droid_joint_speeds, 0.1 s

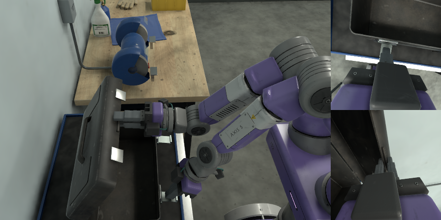R joints -51 59 -50 108 19 -56 -79, 659 -63 1268, 100 -1 6, -6 0 100, 13. L joints -43 47 -35 114 -45 4 62, 516 61 1067, 48 -1 -88, 0 -100 1, 0. Torso joints 380. Camera 562 526 1882, -4 -71 -70, -100 5 1

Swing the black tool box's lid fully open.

[0.17, -0.05, -0.02, -0.61, -0.13, 0.80, -0.10, 0.93, 0.01, 0.00, 0.01, -0.01, 0.00, 0.01, 0.00, 1.00, 0.000]
